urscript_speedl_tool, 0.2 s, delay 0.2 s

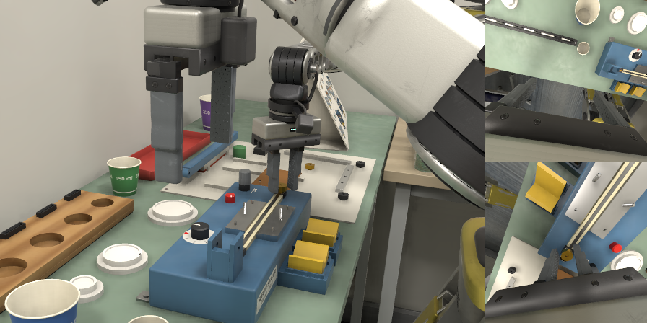R 86 355 935, 0 100 0, -89 0 -45, 29. L -34 149 477, 0 100 0, 31 0 95, 110. Base. Camera 1261, 1 32 95, 100 -4 0

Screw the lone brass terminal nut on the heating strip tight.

speedl(in_tool([0.002, -0.002, 0.000, 0.00, 0.00, 0.04]), a=5) # right
rq_move(213) # right
speedl(in_tool([0.000, 0.000, 0.000, 0.00, 0.00, 0.00]), a=5) # left
rq_move(0) # left
set_base([0.000, 0.000, 0.00])
